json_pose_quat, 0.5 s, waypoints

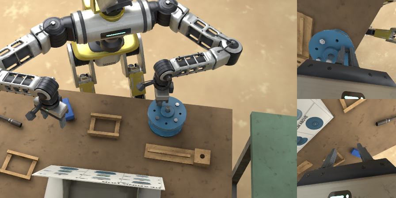R 362 -294 962, 0 0 -100, -72 -70 0, 65. L 343 114 897, 0 -1 -100, -98 22 0, 12. Base. Camera 1249 -288 2466, -50 20 -84, 28 96 6
{"right": {"position": [0.362, -0.294, 0.962], "rotation": [0.001, 0.922, -0.388, -0.001], "gripper": 0.065}, "left": {"position": [0.343, 0.114, 0.897], "rotation": [0.002, 0.626, -0.779, 0.003], "gripper": 0.012}, "base": [0.000, 0.000, 0.000]}

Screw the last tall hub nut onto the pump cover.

{"right": {"position": [0.362, -0.294, 0.961]}, "left": {"position": [0.344, 0.117, 0.897], "rotation": [-0.003, 0.117, -0.993, -0.001], "gripper": 0.000}}
